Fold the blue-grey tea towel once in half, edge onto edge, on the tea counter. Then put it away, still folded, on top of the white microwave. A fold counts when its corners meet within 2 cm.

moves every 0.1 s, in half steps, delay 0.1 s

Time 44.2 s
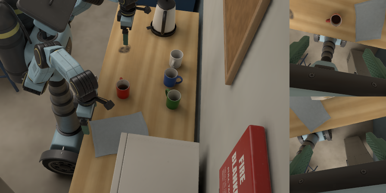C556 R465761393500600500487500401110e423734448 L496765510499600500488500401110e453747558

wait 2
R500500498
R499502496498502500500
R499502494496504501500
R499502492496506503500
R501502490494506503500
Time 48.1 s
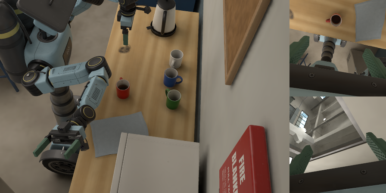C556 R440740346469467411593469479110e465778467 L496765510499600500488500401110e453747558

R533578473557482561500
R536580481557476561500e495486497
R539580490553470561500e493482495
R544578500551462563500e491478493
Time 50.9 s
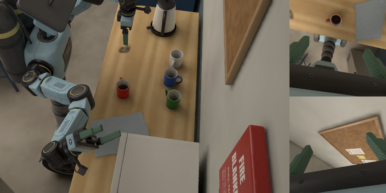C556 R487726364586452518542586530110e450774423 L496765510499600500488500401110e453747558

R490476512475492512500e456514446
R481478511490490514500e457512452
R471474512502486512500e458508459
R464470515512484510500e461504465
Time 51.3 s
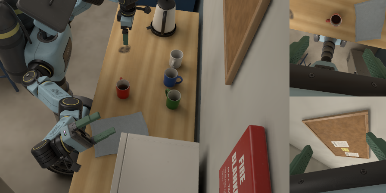C556 R484718367588467535532594510110e440777411 L496765510499600500488500401110e453747558

R460468520518484512500e461504469
R459466524522482513500e462504471
R459470526526478514500e462502473
R463476527527478516500e464502477
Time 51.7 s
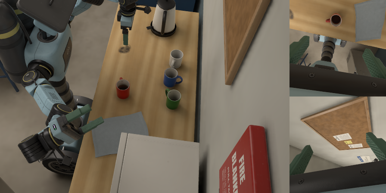C556 R475711372586471542520595524110e432778404 L496765510499600500488500401110e453747558

R469484527527478518500e465504479
R476492528527476522500e467506482
R483500525526478525500e469506484
R491508523522480525500e472508486
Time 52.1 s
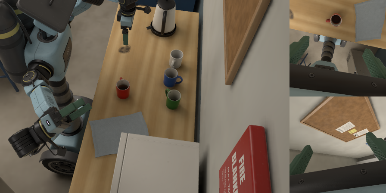C556 R469707378582474550500589546110e424778399 L496765510499600500488500401110e453747558

R501518524518482526500e478508487
R514526526512486527500e482510488
R526534527502488526500e485508494
R536544527495490523500e495506495
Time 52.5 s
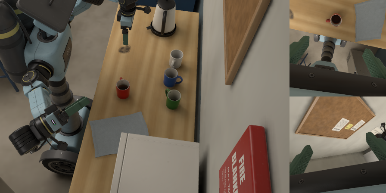C556 R469711384580484558476579556110e419780396 L496765510499600500488500401110e453747558

R542552528489492522500e499506496
R549560529481494521500e500506498
R550564527476492519500e502504502
R548568528474492518500e506504501
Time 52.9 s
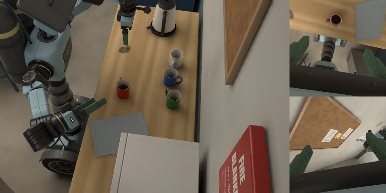C556 R478722390577502563459578547110e418782395 L496765510499600500488500401110e452747558

R548572528474492516500e508506499
R544574526474490516500e510508503
R538574525474488516500e510504503
R533574522474488516500e508504503
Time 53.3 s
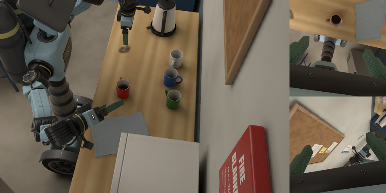C556 R488738396571525566446579529110e420783395 L496765510499600500488500401110e453747558

R531572518478488513500e508506501
R527570516480486513500e508506503
R520566515482486513500e508506503
R516562514484488512500e508506501
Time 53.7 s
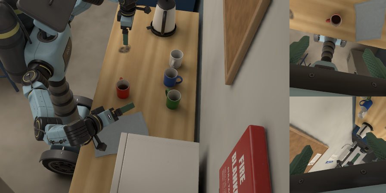C556 R495754400561544567436576509110e422785395 L496765510499600500488500401110e453747558

R514560512484488512500e504504501
R512556510485488510500
R507552509489488510500
R507550507489488510500e508506503
